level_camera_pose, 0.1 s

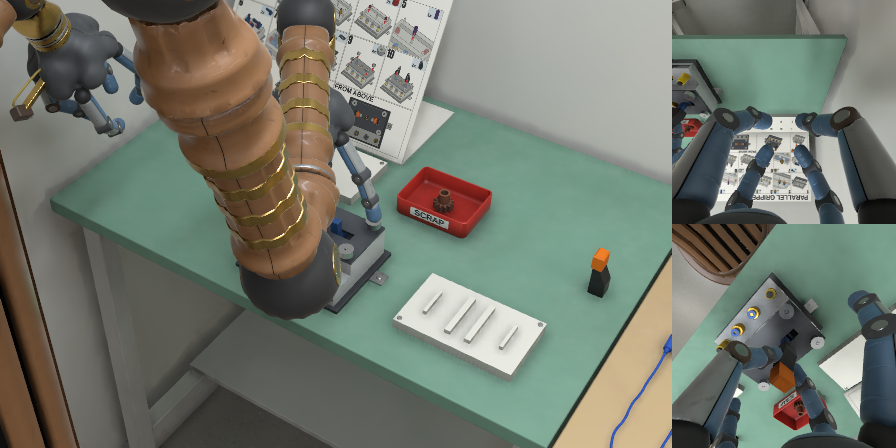R -38 977 1203, 0 100 0, 56 0 83, 17, tips 0 -17 178, 115 0 177, 0 20 178, -116 0 177. L -333 881 1280, 26 88 39, -94 33 -12, 50, tips 0 35 179, 35 0 179, 0 -35 179, -34 0 179. Base. Camera 1102, 0 66 75, 100 0 0
R491744551500600500556500583017t500500500i500500500m500500500r500500500 L417720570526588539406533488050t500500500i500500500m500500500r500500500 B500500500

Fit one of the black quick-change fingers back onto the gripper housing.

R490745551500600500556500583002t500523485i501500500m500467477r499500500 L417720570526588539406533488049t500500499
